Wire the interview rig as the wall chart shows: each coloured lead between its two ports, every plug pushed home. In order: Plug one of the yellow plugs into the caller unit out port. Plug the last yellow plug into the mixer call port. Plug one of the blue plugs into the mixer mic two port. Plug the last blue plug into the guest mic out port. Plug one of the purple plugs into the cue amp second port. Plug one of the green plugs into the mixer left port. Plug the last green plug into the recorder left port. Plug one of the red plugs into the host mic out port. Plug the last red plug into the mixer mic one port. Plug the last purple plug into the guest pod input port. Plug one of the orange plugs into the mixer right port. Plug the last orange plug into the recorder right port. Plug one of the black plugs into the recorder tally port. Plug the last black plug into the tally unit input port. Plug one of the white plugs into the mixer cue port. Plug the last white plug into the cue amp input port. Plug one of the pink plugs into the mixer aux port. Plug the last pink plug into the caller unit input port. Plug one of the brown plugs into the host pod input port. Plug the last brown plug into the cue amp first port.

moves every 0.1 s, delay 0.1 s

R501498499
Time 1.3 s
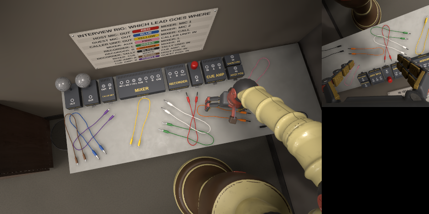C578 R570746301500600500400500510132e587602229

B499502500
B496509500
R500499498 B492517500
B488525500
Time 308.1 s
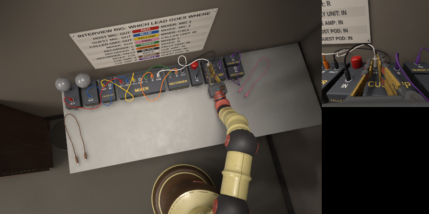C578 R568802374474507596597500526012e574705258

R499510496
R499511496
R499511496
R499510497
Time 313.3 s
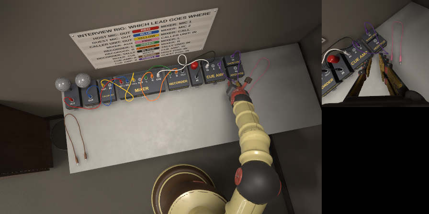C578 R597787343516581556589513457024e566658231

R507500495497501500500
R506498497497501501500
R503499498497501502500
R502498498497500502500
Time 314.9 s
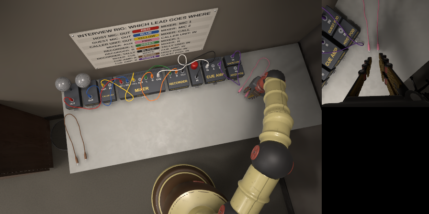C578 R620795332500600504579503438024e583670245

R502511497493501503500
R500509498495500502500
R500505499
R500501499499500500500
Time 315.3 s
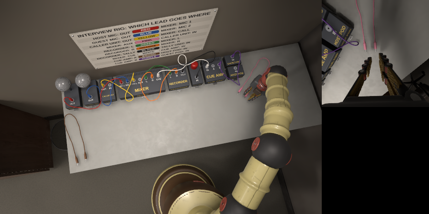C578 R622800332495600494578500437024e587678251

hold
hold
hold
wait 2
R498499499
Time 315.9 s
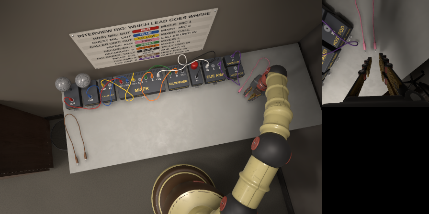C578 R622801332495600493578500437024e587679252

hold
hold
hold
R504504505500500500497
R509511510500499500500
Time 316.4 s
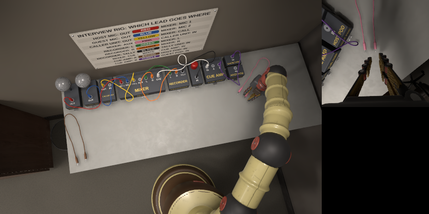C578 R622801332495600493578500437024e587679252

R512519514500498500500
R512521515501498500500
R509520511501498499500
R505518507
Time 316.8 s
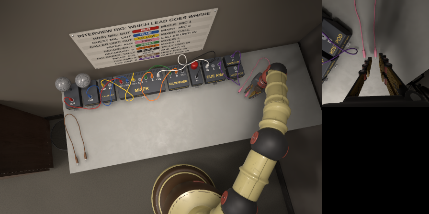C578 R626808338495600493579500439021e591689258

R502516503
R501513501
R500509499
R499505498500500500500
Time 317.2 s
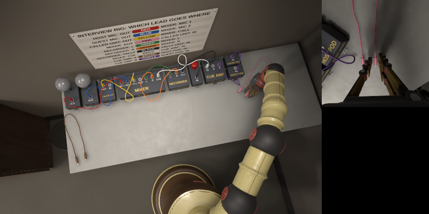C578 R628817340496600493580499440021e592696261

R499501499
R499500499
hold
R499500499500500500479
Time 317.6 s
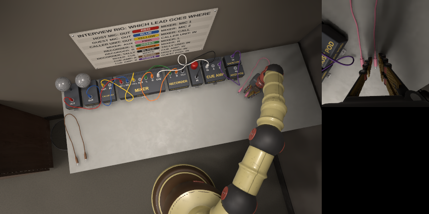C578 R628818340496600493580499440021e592696261

hold
hold
hold
hold
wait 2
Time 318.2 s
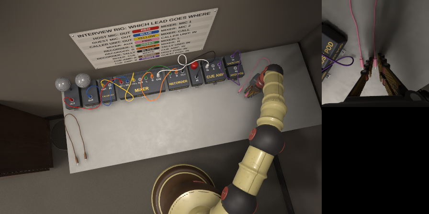C578 R628818340496600493580499440012e592697261

hold
hold
hold
hold
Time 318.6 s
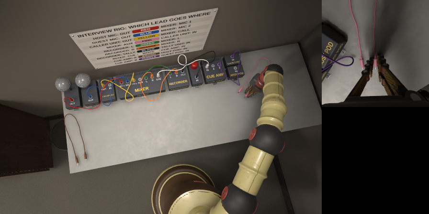C578 R628818340496600493580499440011e592697261

hold
R498484499501500497500
R498467499501501493500
R499449499502502488500
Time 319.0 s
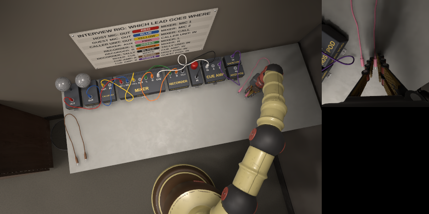C578 R628815340498600494580497440010e592695260

R496445496502502484500
R483453491500500483500
R467466484498498483500
R456478479497495484500
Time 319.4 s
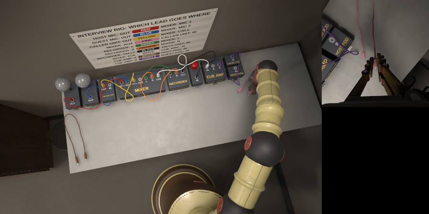C578 R624795337520598496577482438010e581677253

R451485476497493485500
R449490474497492486500
R449492474498492487500
R451494475500490488500
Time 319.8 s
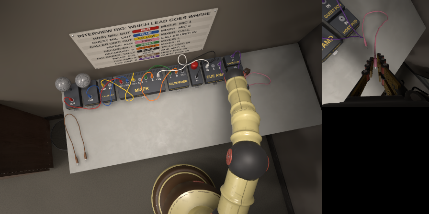C578 R603789327542591498577463447010e563665245

R452496477501489489500
R451496477502487490500
R450496476503486490500
R450496476505486492500
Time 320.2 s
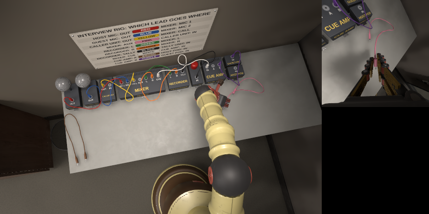C578 R582787317556582510578451460010e548658235

R451496476505485493500
R451496476506484494500
R451496476507483495500
R452496477507483496500
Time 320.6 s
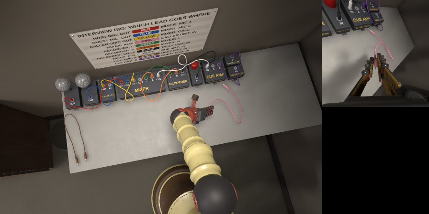C578 R557786305560572534580445475010e535653218

R454496477507483497500
R455496478508483498500
R455495479508483500500
R456496481508483501500
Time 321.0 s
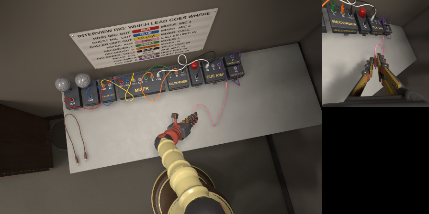C578 R540785297553565554582444488010e531652208

R457498484508483502500
R455498488509483503500
R451496493510483505500
R449495500510484506500
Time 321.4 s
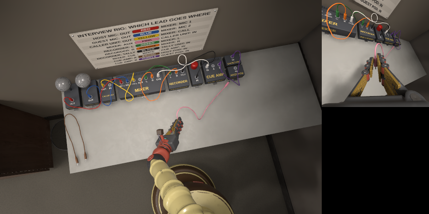C578 R520784290535558574585447501010e529653198

R448494508511486508500
R450494520512489510500
R454495530512491511500
R462496540512493511500
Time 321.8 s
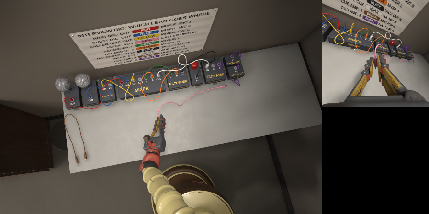C578 R497782295514547587590456509010e525658196

R469496546512495512500
R473497550512496513500
R475498551512496513500
R480500552512495513500
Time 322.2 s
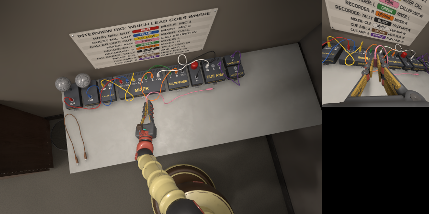C578 R482782315501534594595471510010e520669205

R484502552512495514500
R487507553511495514500
R489512552511494513500
R491515548510494512500
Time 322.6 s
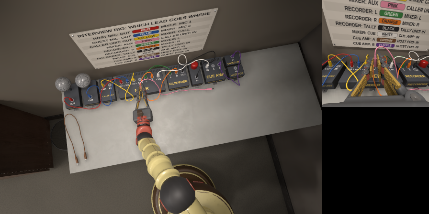C578 R473785337489517598599489513010e515684219

R494517540507495510500
R498518527504497506500
R502519516502499503500
R504516508
